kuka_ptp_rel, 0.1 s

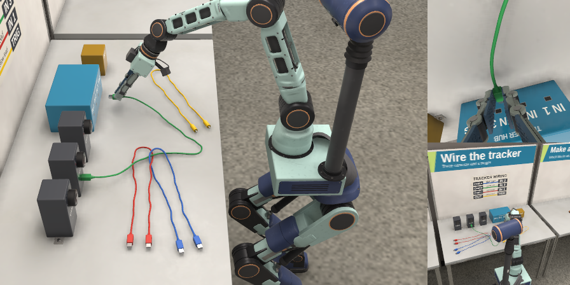R joints 3 15 -20 106 34 32 -46, 600 -152 925, 56 1 -83, -1 100 1, 15. Torso joints 191. Base. Camera 365 1360 1988, -4 -76 -65, -100 4 2

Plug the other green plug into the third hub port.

PTP_REL {A1 0.12, A2 0.68, A3 -0.01, A4 -1.06, A5 0.01, A6 0.44, A7 0.17}
GRIP(0.1)
